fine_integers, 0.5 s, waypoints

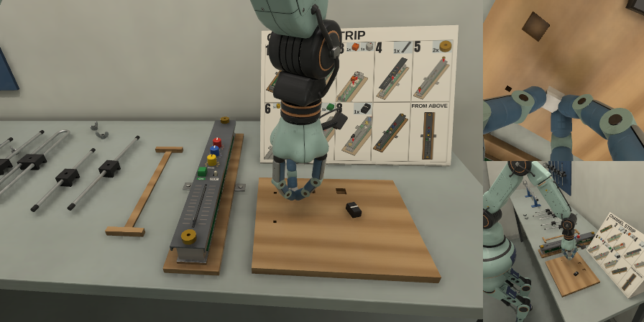R 420 -136 43, 0 0 -100, -91 -42 0, 7, tips 0 -25 146, 5 1 147, -5 1 147. Base. Camera -8 -226 404, 76 34 -56, 38 -92 -5
42012,-13584,4262,-26434,16947,45,749,0,-2502,14604,466,85,14708,-539,96,14660,0,0,0

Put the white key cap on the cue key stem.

41406,-6087,7439,-26488,16875,84,1989,0,-690,13811,-2096,-1257,12635,2007,-1143,12691,-73,2,0
